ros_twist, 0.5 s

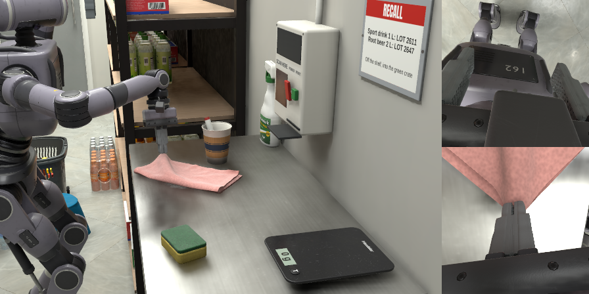R 466 -361 40, 2 -21 -98, -99 -15 1, 1. L 279 -23 415, 0 0 -100, 0 -100 0, 94. Camera 347 -1802 562, 19 92 -34, 98 -21 -1

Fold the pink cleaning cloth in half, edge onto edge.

right_twist: {linear: {x: 0.001, y: 0.006, z: -0.024}, angular: {x: 0.00, y: 0.00, z: 0.00}}
right_gripper: {position: 0.036}
left_twist: {linear: {x: 0.000, y: 0.000, z: 0.000}, angular: {x: 0.00, y: 0.00, z: 0.00}}
left_gripper: {position: 0.094}
